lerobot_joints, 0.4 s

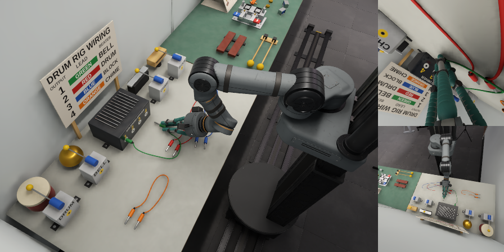R joints -60 47 88 125 42 -107 130, 565 193 21, 82 5 -57, -57 -3 -82, 18. Torso joints 830. Base. Camera 220 772 980, 22 -53 -82, -89 -46 7
{"j1.pos": -60.1, "j2.pos": 46.8, "j3.pos": 88.0, "j4.pos": 125.4, "j5.pos": 42.4, "j6.pos": -107.2, "j7.pos": 129.6, "grip.pos": 14, "t1.pos": 829.8, "forward.pos": 0.0, "left.pos": 0.0, "turn_left.pos": 0.0}

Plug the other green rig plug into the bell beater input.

{"j1.pos": -59.9, "j2.pos": 46.5, "j3.pos": 88.1, "j4.pos": 125.1, "j5.pos": 41.9, "j6.pos": -106.6, "j7.pos": 129.6, "grip.pos": 0, "t1.pos": 829.5, "forward.pos": 0.0, "left.pos": -0.1, "turn_left.pos": 0.0}
